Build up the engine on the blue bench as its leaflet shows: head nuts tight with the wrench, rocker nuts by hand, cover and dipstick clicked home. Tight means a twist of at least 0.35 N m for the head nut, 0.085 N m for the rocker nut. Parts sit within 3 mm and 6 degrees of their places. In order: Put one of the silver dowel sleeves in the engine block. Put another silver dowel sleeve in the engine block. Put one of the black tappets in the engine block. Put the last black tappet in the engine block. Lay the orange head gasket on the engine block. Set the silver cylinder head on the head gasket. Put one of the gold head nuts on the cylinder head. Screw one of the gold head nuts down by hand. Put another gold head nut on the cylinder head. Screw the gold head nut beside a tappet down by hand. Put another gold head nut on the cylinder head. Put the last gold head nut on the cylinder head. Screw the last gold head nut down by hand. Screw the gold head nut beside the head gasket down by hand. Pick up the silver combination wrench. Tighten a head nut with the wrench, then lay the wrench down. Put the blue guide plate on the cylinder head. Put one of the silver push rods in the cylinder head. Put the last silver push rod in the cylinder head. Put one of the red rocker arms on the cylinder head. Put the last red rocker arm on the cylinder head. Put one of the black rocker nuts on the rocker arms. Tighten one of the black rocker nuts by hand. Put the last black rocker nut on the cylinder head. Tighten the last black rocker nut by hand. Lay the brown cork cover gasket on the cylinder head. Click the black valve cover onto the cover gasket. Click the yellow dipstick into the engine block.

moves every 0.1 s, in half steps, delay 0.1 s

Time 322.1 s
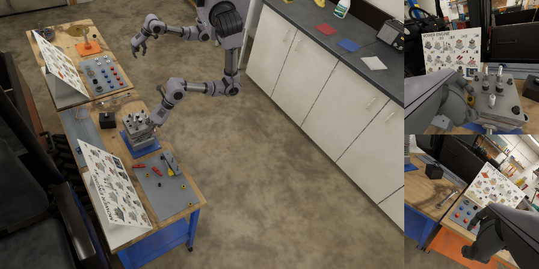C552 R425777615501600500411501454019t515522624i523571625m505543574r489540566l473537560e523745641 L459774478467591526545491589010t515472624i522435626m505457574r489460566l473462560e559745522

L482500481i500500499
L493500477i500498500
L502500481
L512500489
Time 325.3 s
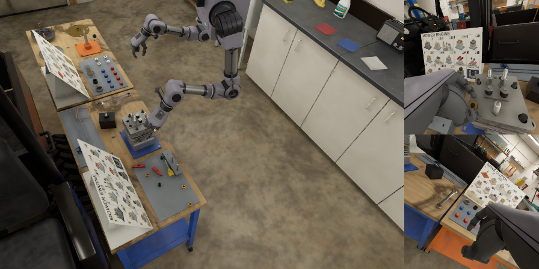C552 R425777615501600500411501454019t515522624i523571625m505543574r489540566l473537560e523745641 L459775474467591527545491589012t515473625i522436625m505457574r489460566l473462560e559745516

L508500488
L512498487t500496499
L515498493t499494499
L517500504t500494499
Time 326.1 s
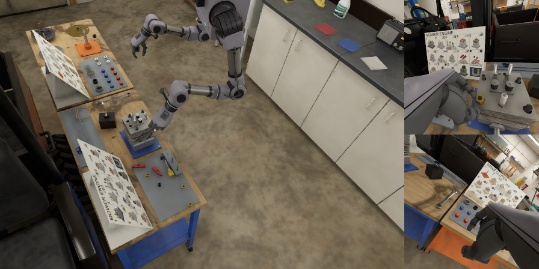C552 R426777615501600500411501454019t515522624i523571625m505543574r489540566l473537560e523745641 L464775474467591526545491589009t515470624i522435625m505457574r489460566l473462560e566744515

L485502507
L486502509i500503500
L488500511
L490502512
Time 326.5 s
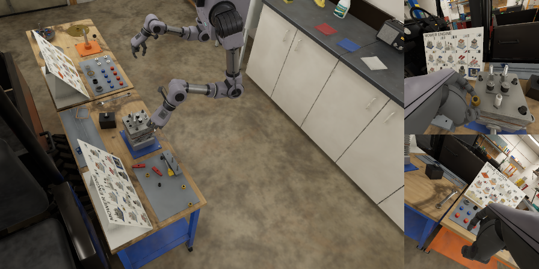C552 R425777614501600500411501454019t515522624i523571625m505543574r489540566l473537560e523745641 L461775475467591526545491589012t515472624i522433626m505457574r489460566l473462560e562745519

L493502514i499505499
L490500512
L487500507i500504499
L482500494
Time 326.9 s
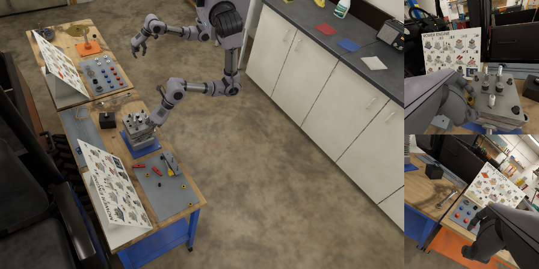C552 R425777615501600500411501454019t515522624i523571625m505543574r489540566l473537560e523745641 L459775478467591526545491589010t515472624i522436626m505457574r489460566l473462560e559745523

L481500479i500499500
L493500477i500498500
L504500481
L512500489
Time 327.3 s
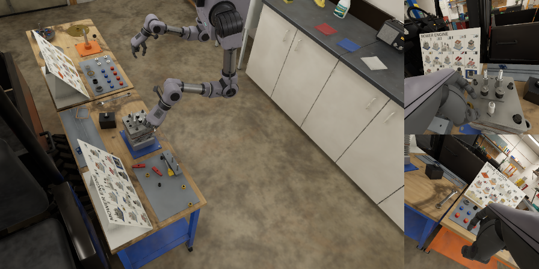C552 R425777614501600500411501454019t515522624i523571625m505543574r489540566l473537560e523745641 L456775475467591527545491589010t515472624i522437625m505457574r489460566l473462560e556746519

L513500493i500499500
L513500493
L512500491t500498500
L508500490t500497500
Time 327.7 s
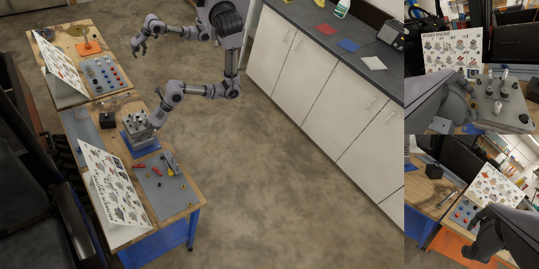C552 R425777615501600500411501454019t515522624i523571625m505543574r489540566l473537560e523745641 L459775473467591526545491589013t515474625i522435625m505457574r489460566l473462560e560745516

L508500488
L510498488t499495499
L513498493t499493499
L507500503
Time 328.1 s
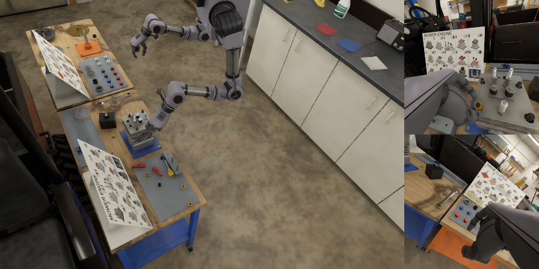C552 R425777615501600500411501454019t515522624i523571625m505543574r489540566l473537560e523745641 L461775472467591527545490589014t515475625i522435625m505457574r489460566l473462560e562744513

L495502513
L490500519t500501500
L491500516t501502500
L494500509t502502500
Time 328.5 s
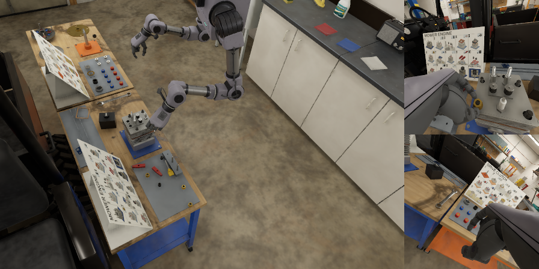C552 R425777615501600500411501454019t515522624i523571625m505543574r489540566l473537560e523745641 L461775473467591526545491589009t514470624i522435625m505457574r489460566l473462560e562744515

Lt501501500
hold
hold
L500500502500492500500
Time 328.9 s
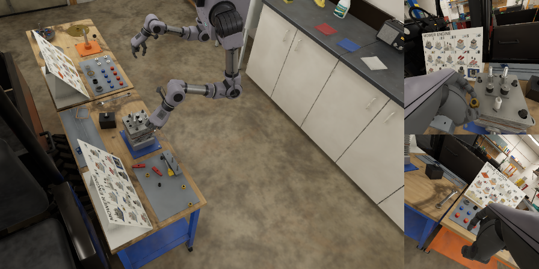C552 R425777615501600500411501454019t515522624i523571625m505543574r489540566l473537560e523745641 L460775475467591526545491589011t515472624i522435625m505457574r489460566l473462560e561745517

L502500502500484500500
L501500504500478500500
L500498502500472500500
L498498502500474500500
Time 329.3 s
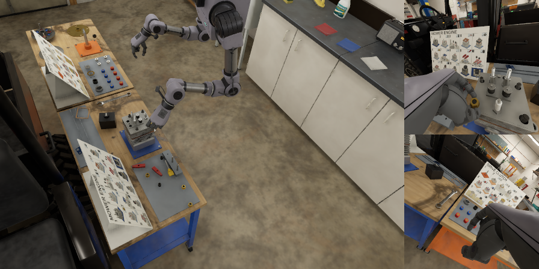C552 R425777615501600500411501454019t515522624i523571625m505543574r489540566l473537560e523745641 L460775475464591522534490593011t515472624i522435625m505457574r489460566l473462560e559745522

L500498502500480500500
L500500502500490498500
hold
L500500500500498500500
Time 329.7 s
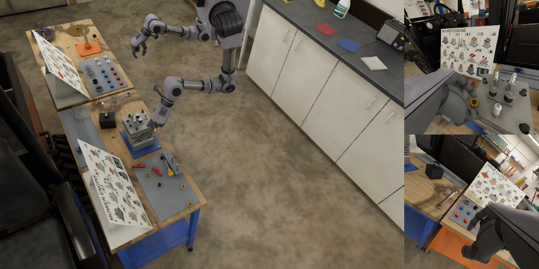C552 R425777615501600500411501454019t515522624i523571625m505543574r489540566l473537560e523745641 L460774475462591518523490597011t515472624i522435625m505457574r489460566l473462560e555746528

Lt500498500i500501500
Lt500495500i500504500
hold
Lt500495500i500504500
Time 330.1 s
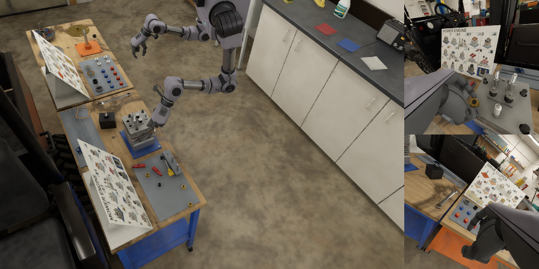C552 R425777615501600500411501454019t515522624i523571625m505543574r489540566l473537560e523745641 L460774475462591518522490597007t515469624i522437625m505457574r489460566l473462560e555746528

Lt500501500
Lt500496499i500504499
Lt501492497i500508497m500500497r500500498l500500498
Lt501490497i499509497r500500497
L500500500500502500500m500500497l500500497
L500500498500510500500t501491497i499509497m500500497r500500497
L500500498500518500500m500500497r500500497l500500498
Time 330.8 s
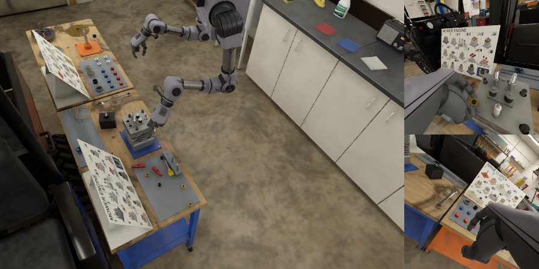C552 R425777615501600500411501454019t515522624i523571625m505543574r489540566l473537560e523745641 L460774475462591518522490597003t515466624i522439625m505457571r489460563l473462557e555746528

L499500496500528500500t501491498m500500497l500500498
L499500496500536500500t501490498m500500497r500500497l500500498
L499500496500540500500i499509497m500500497l500500498
L499500496500542500500t502489497i499510497m500500497r500499497l500499498
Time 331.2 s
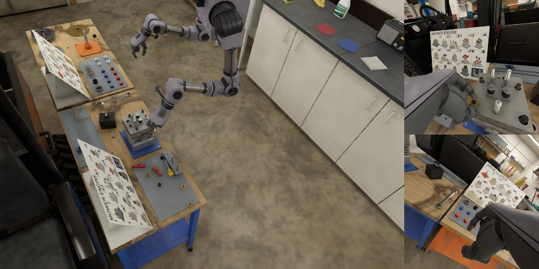C552 R425777615501600500411501454019t515522624i523571625m505543574r489540566l473537560e523745641 L460774475466591524539490591003t515467624i522440625m505457568r489460560l473462555e559745520

L497500497500542500500m500500497l500499498
L497500497500540500500m500499498r500499498l500499498
L497500497502534500500
L500500498502524500500
